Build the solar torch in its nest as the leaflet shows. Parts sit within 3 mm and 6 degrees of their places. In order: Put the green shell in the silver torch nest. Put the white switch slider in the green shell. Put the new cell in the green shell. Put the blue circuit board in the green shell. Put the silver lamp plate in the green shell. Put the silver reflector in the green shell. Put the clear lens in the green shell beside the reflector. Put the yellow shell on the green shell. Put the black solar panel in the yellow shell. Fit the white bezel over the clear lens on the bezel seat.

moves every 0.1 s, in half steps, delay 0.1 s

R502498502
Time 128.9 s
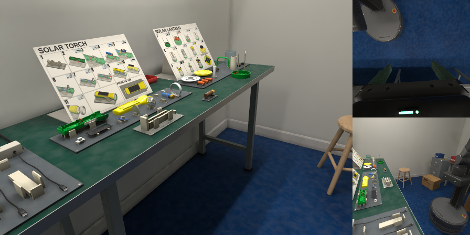C524 R530542253500600500446500416110e604436283

B502499500
B509498500
R500500502 B518495500
B528492500
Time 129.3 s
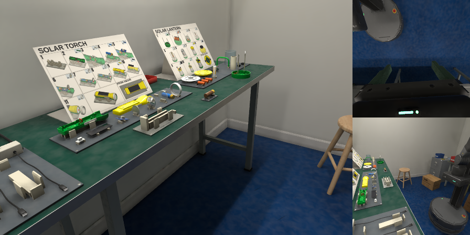C524 R528541256500600501446500416110e602436286

B536490500
B544488500
B550486500
B556485500
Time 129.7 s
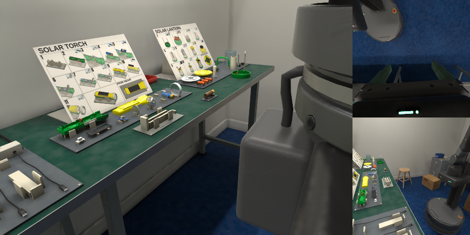C524 R517541268500600500446500416110e593436295

B560484499
B564482499
B566481500
B567481500
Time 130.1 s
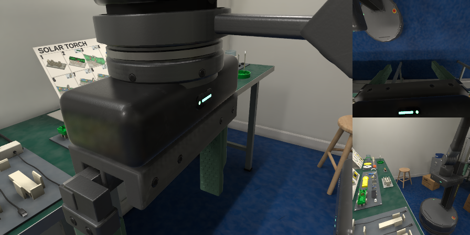C524 R496542292500600500446500416110e570436321

B566482500
B565483500
B562483500
B558484500
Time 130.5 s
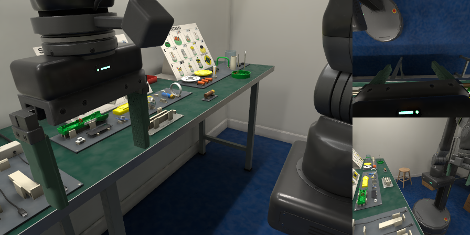C524 R476542313500600500446500416110e550436343

B552485500
B546487500
B539489499
B531492499
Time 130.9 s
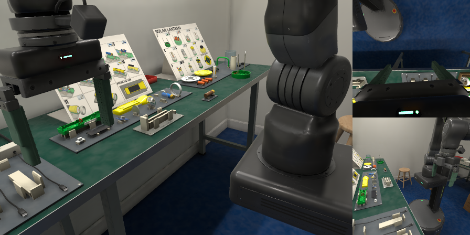C524 R463542328500600500446500416110e539436355

B522494500
B513496501
hold
hold
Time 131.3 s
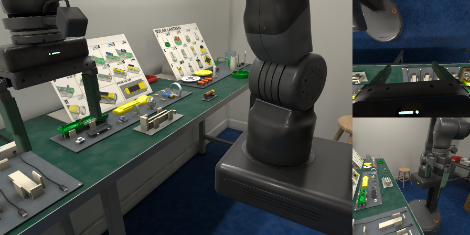C524 R458542335500600500446500416110e532436363

hold
hold
hold
R493502524500492500460
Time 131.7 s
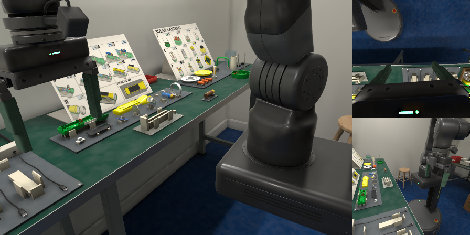C524 R458542334500600500446500416110e532436364

R483508545500482500460
R478512559500476500460
R476514563500474500500
R474514563500474500460
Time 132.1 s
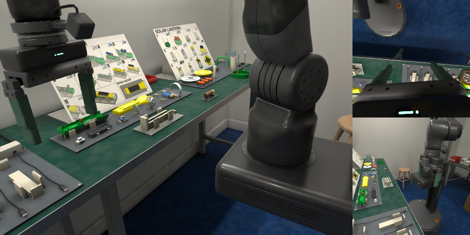C524 R453544345500600500460500408083e529436366

R470514564500472500479
R470512570500470502500
R469512578500468502500
R469514580502466500500
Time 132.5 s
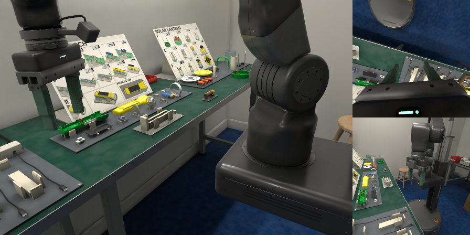C524 R447547360500600499482499402062e523438370

R467518580502466500500
R469520582500464500500
R471518586500464502500
R469518586502464502500
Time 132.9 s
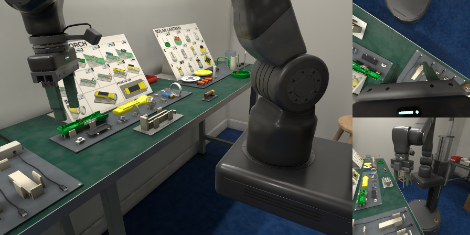C524 R440551376500600499505499400062e517440373

R465516584502464500500
R463516584500464500500
R461516586500464500500
R463518584502464502500
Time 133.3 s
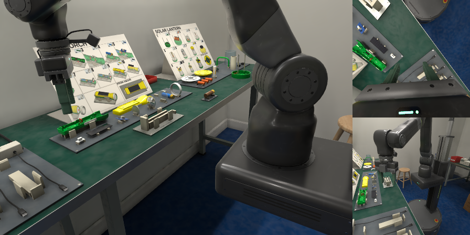C524 R431555397500600499535499406062e506445381

R465520580502464502500
R467518576500466502500
R470518574500468500500
R472516572502468500500
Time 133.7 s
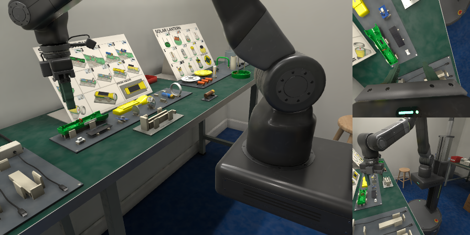C524 R423560414500600499558499419062e497451389

R474516571502470500500
R476514567500472502500
R476512563500474502500
R479510557502478500500
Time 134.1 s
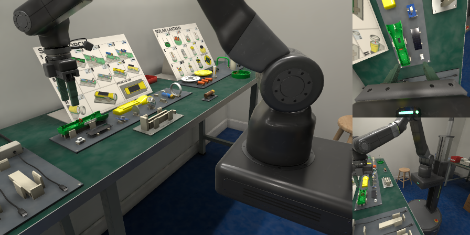C524 R418563427500600499573500431062e492456395

R481508549502480500500
R488504529500488502500
hold
hold
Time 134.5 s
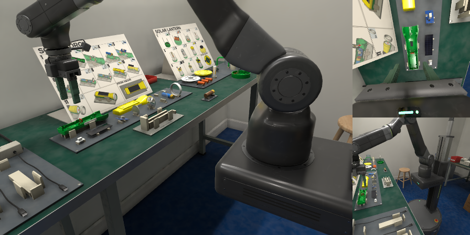C524 R414565435500600500580500440062e487461400

hold
hold
hold
R504498500
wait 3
R504512498
R504526498
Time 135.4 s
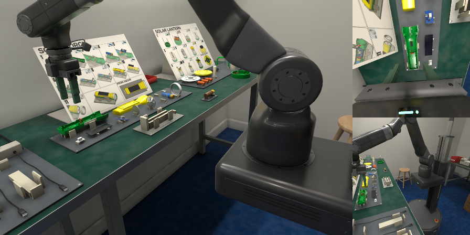C524 R414565435500600500580500440062e487460400

R504538500
R504540500
R506546500
R506548498500498500500
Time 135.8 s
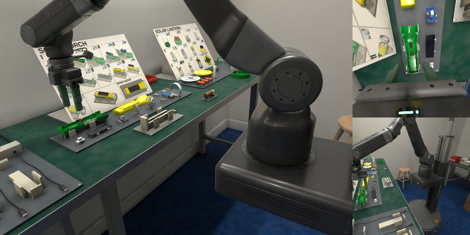C524 R415573435500600500580500440062e484464401

R502546496
R500542496
R502536496
R504528498
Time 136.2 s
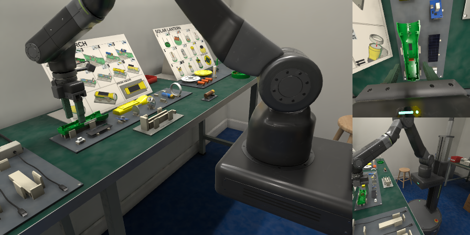C524 R415582434500600500581500441062e481467401

R504514500
hold
hold
hold
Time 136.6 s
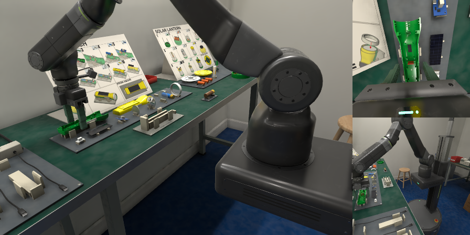C524 R415586434500600500581500441062e479469402

R502498500500500500460
R502498500500500500460
R502498498500500500460
hold
R502498500500500500460
R502498500500500500490
R502498500500500500490
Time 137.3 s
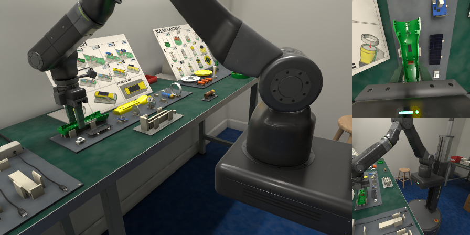C524 R415586434500600500581500441039e479469401

R502498500500500500490
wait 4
R504494500
R504488500
R502482500
R500478500
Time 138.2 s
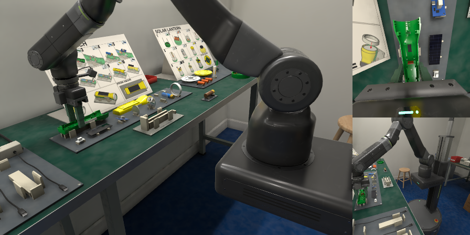C524 R416585434500600500581500441039e480468401

R502474502
R508470502
R520462501
R534456502
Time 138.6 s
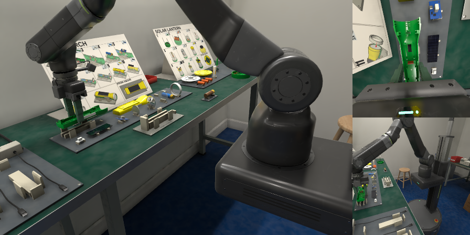C524 R416580434500600500581500441039e482466401

R546460505
R556472507
R563484512
R573492514
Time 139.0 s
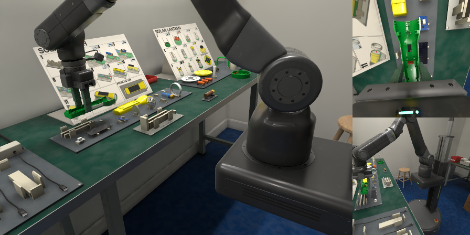C524 R425573435500600500581500441039e490458401

R585496519
R595496524
R603498528
R604500530
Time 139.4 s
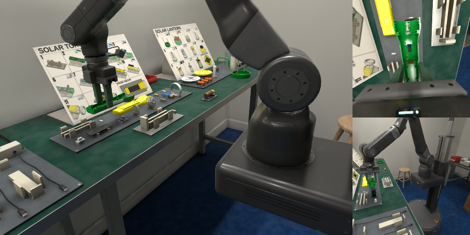C524 R442572440500600500581500441039e500451402

R601500528
R593500524
R581498517
R569498512
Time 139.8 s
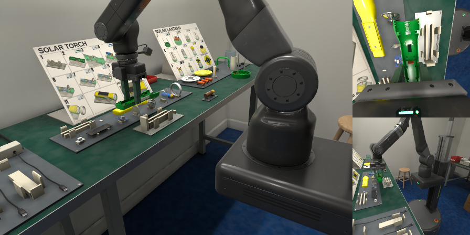C524 R464572446500600499581500441039e511445405

R556498505
R542502499
R530508494
R523512491
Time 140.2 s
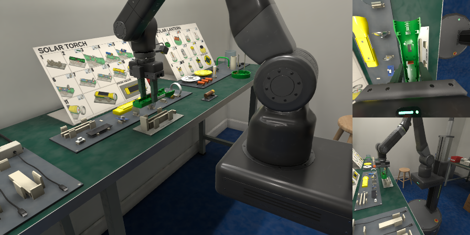C524 R477572447500600500581500441039e518442405

R519516489
R517516489
R515518491
R512516495
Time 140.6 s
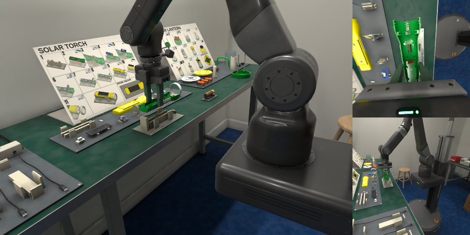C524 R480576445500600500581500441039e517442406

R508508496
hold
hold
hold
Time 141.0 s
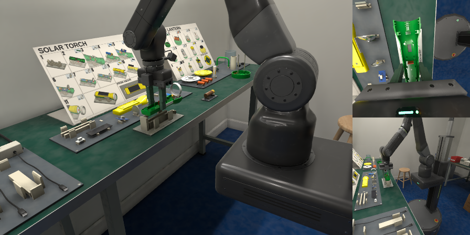C524 R482578445500600500581500441039e517443406

R500502500
R498504500
R498504500
R500504498
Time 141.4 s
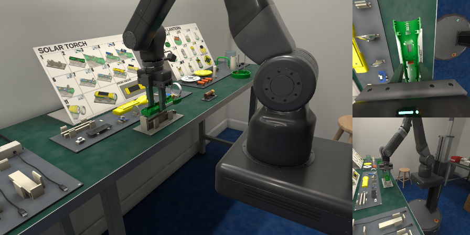C524 R481579445500600500581500441039e516443406

R500506498
R500508498
R500508500
R502510500
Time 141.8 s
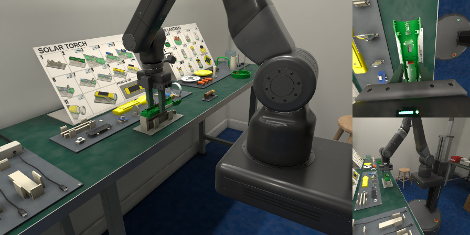C524 R481580445500600500581500441039e515444407

R502510500
R502510500
R502508500
R502506498
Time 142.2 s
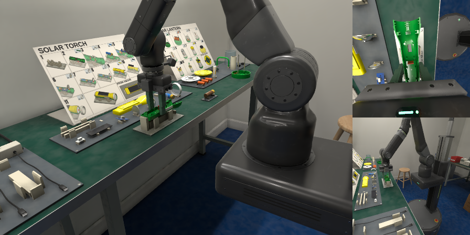C524 R481582445500600500581500441039e513445408

R500506498
R500506498
hold
hold
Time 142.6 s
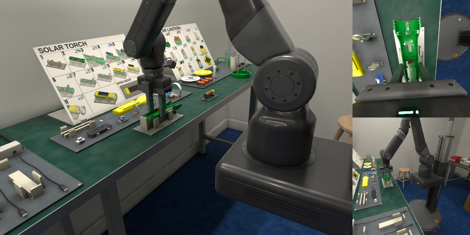C524 R481584445500600500581500441039e512446409

hold
R502500498
hold
R502502500
hold
R502504500
hold
hold
R502502500500500500515
R502502500500500500510
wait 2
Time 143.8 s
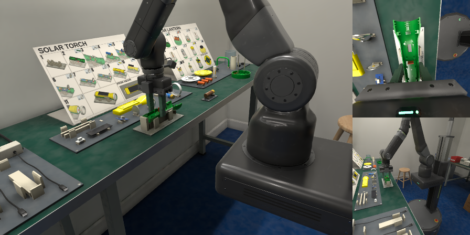C524 R481584445500600500581500441045e511446409

hold
R502498498
hold
hold
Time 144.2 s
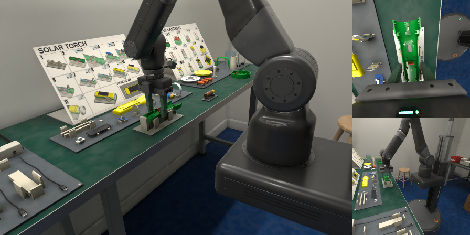C524 R481584445500600500581500441049e511446409

hold
R500488500
R500478500
R502474498
R502474498
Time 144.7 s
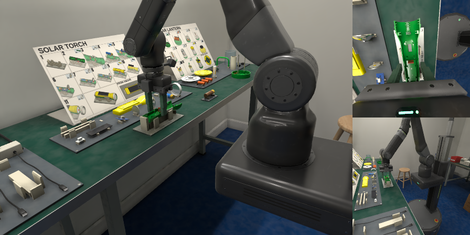C524 R481582445500600500581500441049e513445408

R502474498
R496476498
R477476487
R454478473
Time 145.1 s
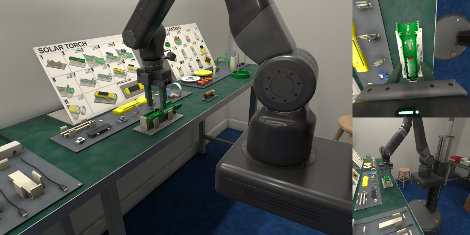C524 R481577444500600500581500441049e517442405

R438484464
R428492462
R419498455
R411502451
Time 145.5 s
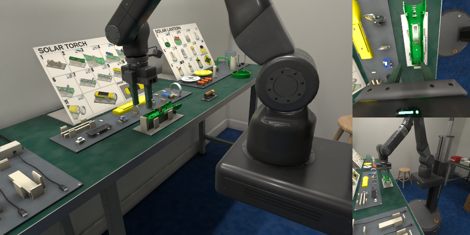C524 R466573437500600500581500441049e511444400

R405504446
R405506446
R407508448
R413510451
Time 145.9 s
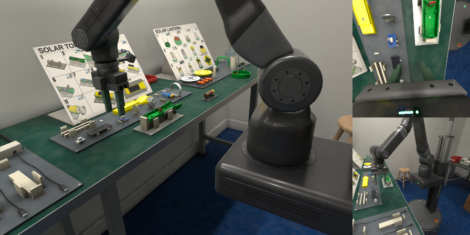C524 R448574426501600500581500441049e503448396

R423512453
R432514458
R452512471
R469512482
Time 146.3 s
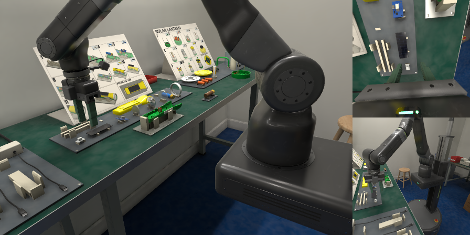C524 R429578416501600500581499441049e491456390

R483514489
R488516493
R494518498
R496518498
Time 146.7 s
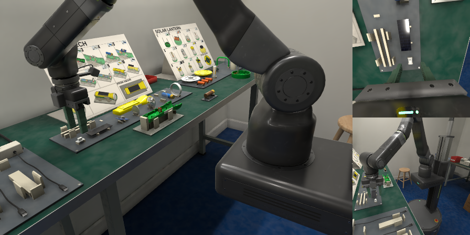C524 R425581413500600500581500441049e488458390

R500518500
R502516500
R502508500
hold
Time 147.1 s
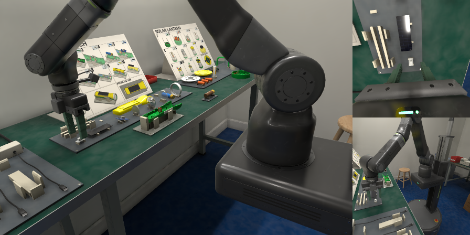C524 R424585413500600500581500441049e485461390

hold
R502500500500500500470
R502502500
R504504500
R504504502
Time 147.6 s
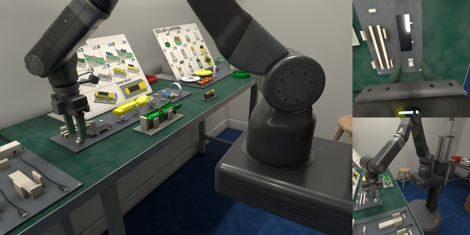C524 R424586413500600500581500441033e485461390

R502506502
R502506500
R502506500
R502504500
